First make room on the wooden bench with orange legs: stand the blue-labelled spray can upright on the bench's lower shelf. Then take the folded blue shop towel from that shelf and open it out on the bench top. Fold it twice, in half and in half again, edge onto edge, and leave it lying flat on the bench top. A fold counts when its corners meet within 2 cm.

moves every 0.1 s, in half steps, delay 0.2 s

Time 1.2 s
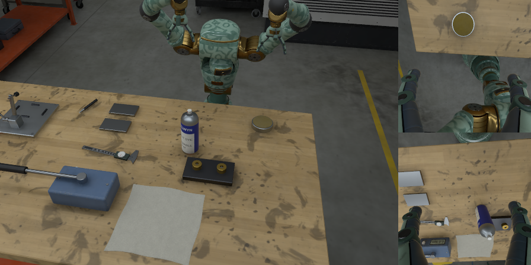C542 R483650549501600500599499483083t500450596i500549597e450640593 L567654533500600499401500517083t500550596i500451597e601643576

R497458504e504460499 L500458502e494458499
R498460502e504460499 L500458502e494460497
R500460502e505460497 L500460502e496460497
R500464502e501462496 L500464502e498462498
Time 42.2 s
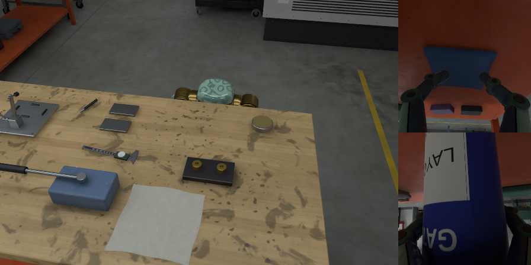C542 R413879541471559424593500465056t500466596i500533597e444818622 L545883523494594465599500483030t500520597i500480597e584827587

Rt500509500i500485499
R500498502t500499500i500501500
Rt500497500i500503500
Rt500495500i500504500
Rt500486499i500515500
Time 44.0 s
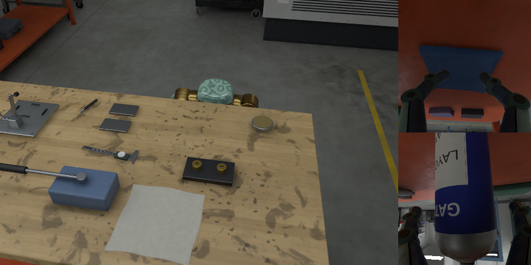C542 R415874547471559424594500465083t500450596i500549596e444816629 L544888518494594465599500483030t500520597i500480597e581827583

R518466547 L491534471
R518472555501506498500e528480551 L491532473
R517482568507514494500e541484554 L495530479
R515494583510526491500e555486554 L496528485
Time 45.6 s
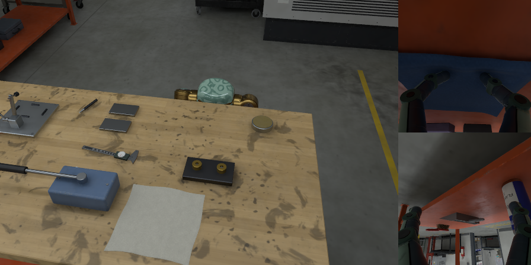C542 R424871602453580463562500422083t500450596i500549596e474802662 L540905508494593464598499482029t500520596i500481596e565825567

Lt500501500
Lt500496500i500503501
hold
Li500504501
Lt500496500i500504500
Lt500496500i500504500
Lt500496500i500504500
Lt500496501i500504501
Lt500496501
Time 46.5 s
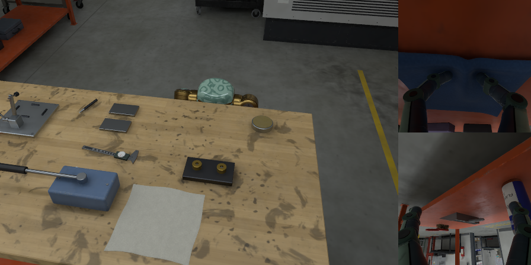C542 R424871601453580462562500422083t500450596i500549596e474802662 L540905508494593464598500482022t500516596i500483596e565825567

Lt500496500i500503501
Lt500495500i500504501
Lt500495500i500504500
Lt500495500i500505500
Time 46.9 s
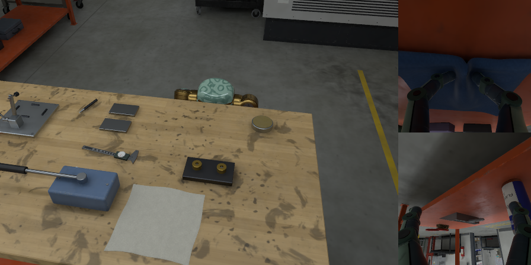C542 R424871601453580462562500422083t500450596i500549596e474802662 L541905508494593464598500482015t500512596i500487596e565825568

Lt500495500
Lt500500499i500505500
Lt500497499i500504499
Lt500491496i500512495
Lt500486494i500518491
Lt500486493i500519490
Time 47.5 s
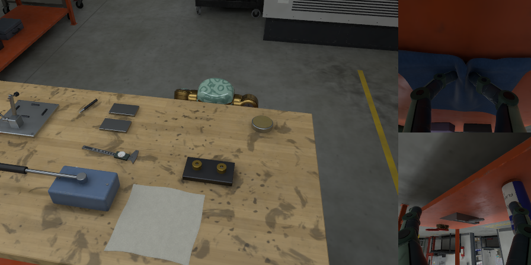C542 R424871601453580462562500422083t500450596i500549596e474802662 L540905508494593464598500482009t500509596i500489596e565825568

Li500517492
hold
Li500516492
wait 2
L501496504
L501488506
L501472506500498502500
L502458508
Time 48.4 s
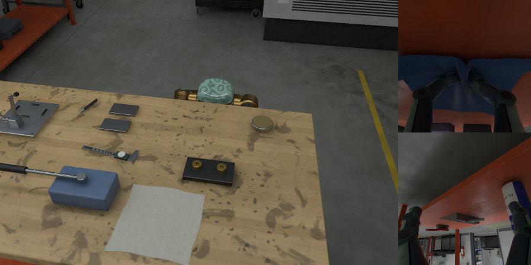C542 R424871601453580462562500422083t500450596i500549596e474802662 L541905508494593464598499482002t500506595i500493595e565826568

L502448510
L503442514
L504436517
L504432522
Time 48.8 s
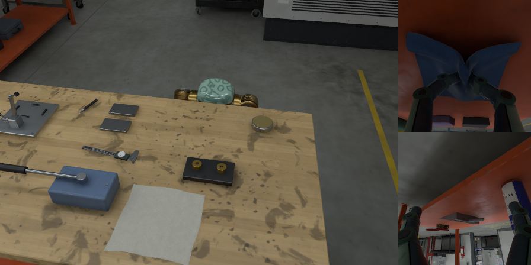C542 R424871601453580462562500422083t500450596i500549596e474802662 L541897510494593465599500483002t500506595i500493595e571827573

L504430522
L504430522502500500500
L505432521
L505438519
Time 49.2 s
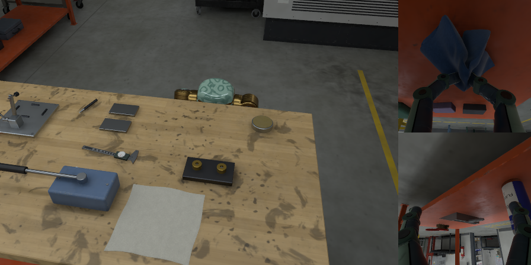C542 R424871601453580462562500422083t500450596i500549596e474802662 L542883514494593465599500483002t500506595i500493595e579827579

L504452515
L501468510
L501484506
hold
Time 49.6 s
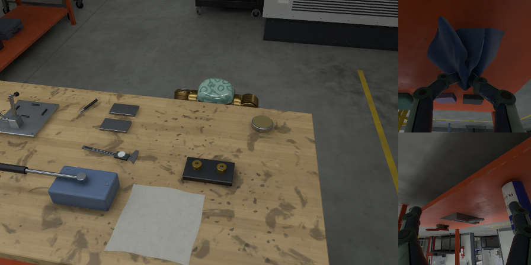C542 R424871601453580462562500422083t500450596i500549596e474802662 L542870518494594465599500483002t500506595i500493595e584826582

hold
hold
hold
hold
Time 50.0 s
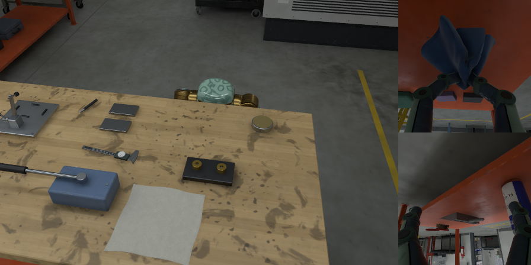C542 R424871601453580462562500422083t500450596i500549596e474802662 L543868519494594465599500483002t500506595i500493595e585826582

L498498500
hold
L498498500
hold
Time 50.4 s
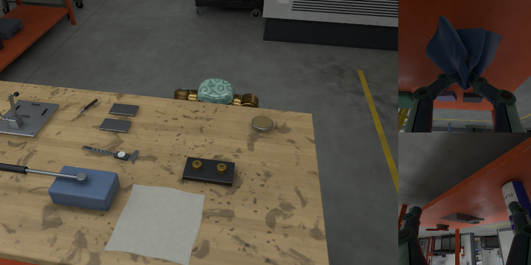C542 R424871601453580462562500422083t500450596i500549596e474802662 L542868519494594465599500483002t500506595i500493595e585826582

hold
hold
hold
hold
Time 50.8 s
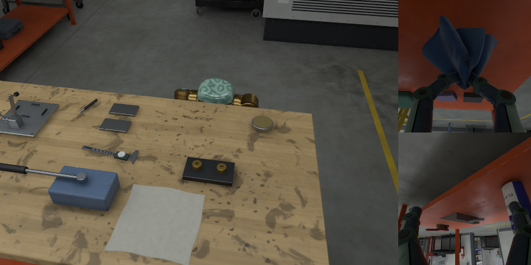C542 R424871601453580462562500422083t500450596i500549596e474802662 L542868519494594465599500483002t500506595i500493595e585826582

hold
hold
hold
hold
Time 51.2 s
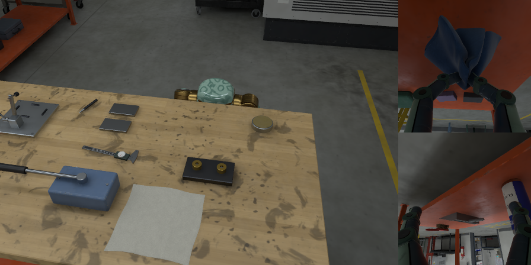C542 R424871601453580462562500422083t500450596i500549596e474802662 L542868519494594465599500483002t500506595i500493595e585826582

hold
hold
hold
hold
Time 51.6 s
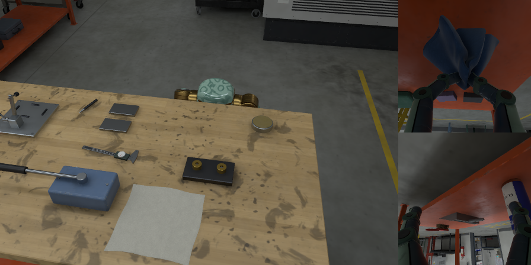C542 R424871601453580462562500422083t500450596i500549596e474802662 L542868519494594465599500483002t500506595i500493595e585826582

hold
hold
hold
hold
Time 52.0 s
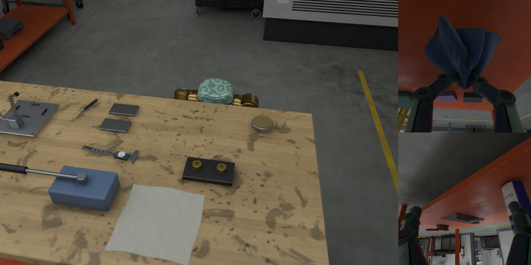C542 R424871601453580462562500422083t500450596i500549596e474802662 L542868519494594465599500483002t500506595i500493595e585826582

hold
hold
hold
hold
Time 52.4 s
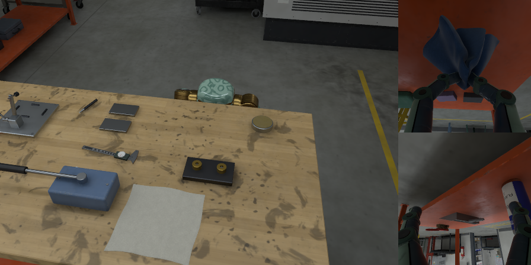C542 R424871601453580462562500422083t500450596i500549596e474802662 L542868519494594465599500483002t500506595i500493595e585826582

hold
hold
hold
hold
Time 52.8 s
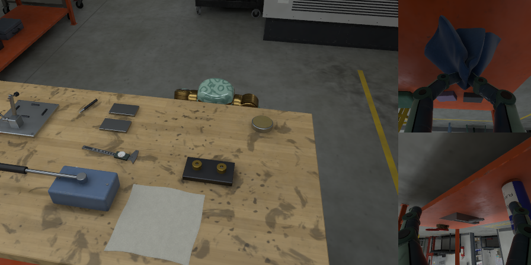C542 R424871601453580462562500422083t500450596i500549596e474802662 L542868519494594465599500483002t500506595i500493595e585826582

hold
hold
hold
hold
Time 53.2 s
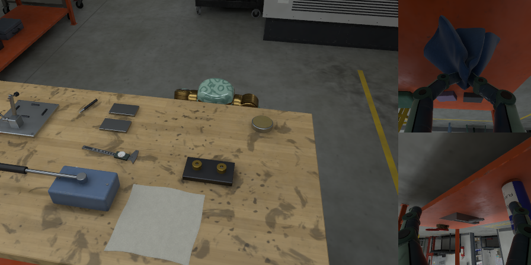C542 R424871601453580462562500422083t500450596i500549596e474802662 L542868519494594465599500483002t500506595i500493595e585826582

hold
L509498512500494500500
L522496527500486500500e508502533
L539492548500474502500
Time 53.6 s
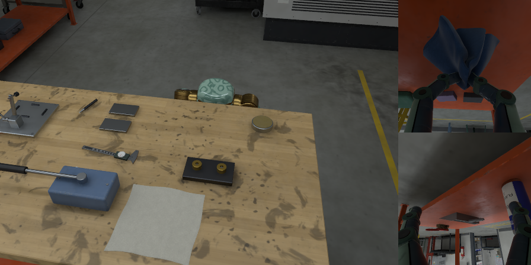C542 R424871601453580462562500422083t500450596i500549596e474802662 L542868519494594465599500483002t500506595i500493595e585826582

L552490565502466501500
L559488576502460501500
L562488579502458501500
L564488581504458501500
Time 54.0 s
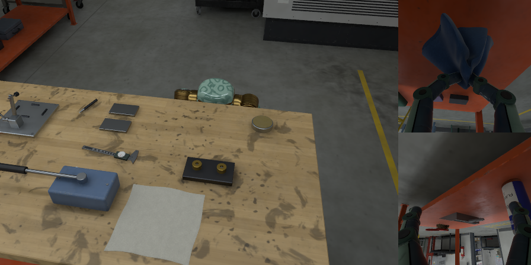C542 R424871601453580462562500422083t500450596i500549596e474802662 L550867528499594466600501501002t500506595i500493595e589825593

L564488581504458499500
L564488581502456500500e514462587
L564488581502456501500e510456588
L565488582504458501500e509450584
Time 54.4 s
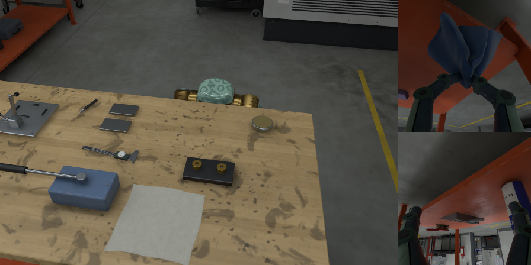C542 R424871601453580462562500422083t500450596i500549596e474802662 L563865546509595470595501532001t500506595i500493595e595820611

L564488581504458501500
L563490577502460500500
L557490570502462500500
L543492553502470501500
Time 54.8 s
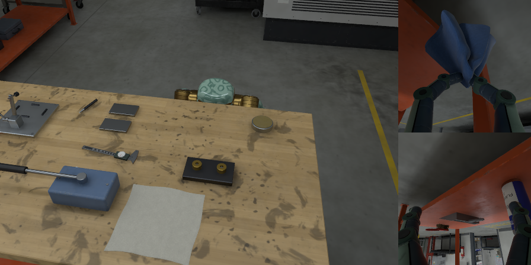C542 R424871601453580462562500422083t500450596i500549596e474802662 L577862563517596476580501560001t500506595i500494594e597809629

L528494536502480501500
L515496519
L504498507500498498500
hold
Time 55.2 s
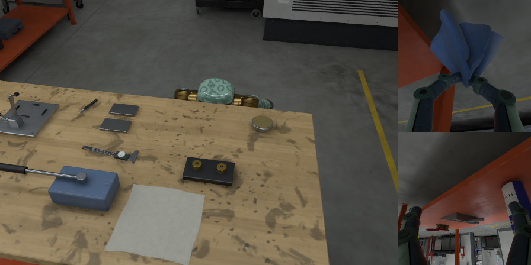C542 R424871601453580462562500422083t500450596i500549596e474802662 L587861575521596482565500576001t500506595i500494594e596799639

hold
hold
R500496500 L500498500
R500490500e498492500 L500490500e500494500
